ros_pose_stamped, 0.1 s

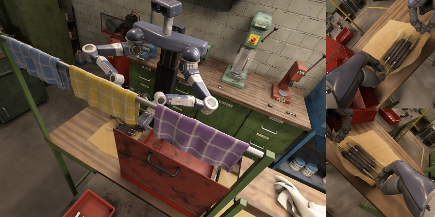R 484 -76 42, -7 5 -100, 97 25 -6, 0, tips 16 45 123, 23 54 124, 6 54 124, -10 43 56, -22 42 51. L 489 115 42, -7 -5 -100, -95 31 5, 0, tips 16 -42 123, 24 -53 125, 6 -53 123, -10 -43 56, -22 -42 51. Base. Camera 1132 448 873, -71 -24 -66, -44 89 15
right_pose: {position: {x: 0.4835, y: -0.0757, z: 0.0423}, orientation: {x: -0.613, y: -0.789, z: 0.002, w: 0.044}}
right_gripper: {position: 0.0000}
right_thumb: {thumb_x: 0.0156, thumb_y: 0.0445, thumb_z: 0.1230}
right_index: {index_x: 0.0229, index_y: 0.0541, index_z: 0.1245}
right_middle: {middle_x: 0.0063, middle_y: 0.0544, middle_z: 0.1244}
right_ring: {ring_x: -0.0098, ring_y: 0.0430, ring_z: 0.0563}
right_little: {little_x: -0.0219, little_y: 0.0416, little_z: 0.0512}
left_pose: {position: {x: 0.4887, y: 0.1147, z: 0.0423}, orientation: {x: 0.589, y: -0.807, z: -0.002, w: 0.043}}
left_gripper: {position: 0.0000}
left_thumb: {thumb_x: 0.0157, thumb_y: -0.0420, thumb_z: 0.1233}
left_index: {index_x: 0.0243, index_y: -0.0525, index_z: 0.1251}
left_middle: {middle_x: 0.0064, middle_y: -0.0528, middle_z: 0.1230}
left_ring: {ring_x: -0.0105, ring_y: -0.0427, ring_z: 0.0558}
left_little: {little_x: -0.0220, little_y: -0.0419, little_z: 0.0511}
base: {forward: 0.0000, left: 0.0000, turn_left: 0.000}

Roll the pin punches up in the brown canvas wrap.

right_pose: {position: {x: 0.4932, y: -0.0770, z: 0.0427}, orientation: {x: -0.613, y: -0.788, z: 0.019, w: 0.059}}
right_gripper: {position: 0.0001}
right_thumb: {thumb_x: 0.0177, thumb_y: 0.0600, thumb_z: 0.1157}
right_index: {index_x: 0.0214, index_y: 0.0460, index_z: 0.1212}
right_middle: {middle_x: 0.0057, middle_y: 0.0461, middle_z: 0.1203}
right_ring: {ring_x: -0.0099, ring_y: 0.0426, ring_z: 0.0567}
right_little: {little_x: -0.0214, little_y: 0.0417, little_z: 0.0520}
left_pose: {position: {x: 0.4985, y: 0.1159, z: 0.0428}, orientation: {x: 0.586, y: -0.808, z: -0.019, w: 0.058}}
left_thumb: {thumb_x: 0.0165, thumb_y: -0.0495, thumb_z: 0.1206}
left_index: {index_x: 0.0223, index_y: -0.0469, index_z: 0.1231}
left_middle: {middle_x: 0.0059, middle_y: -0.0519, middle_z: 0.1229}
left_ring: {ring_x: -0.0107, ring_y: -0.0426, ring_z: 0.0560}
left_little: {little_x: -0.0213, little_y: -0.0410, little_z: 0.0518}
base: {forward: 0.0001, left: 0.0000, turn_left: 0.000}
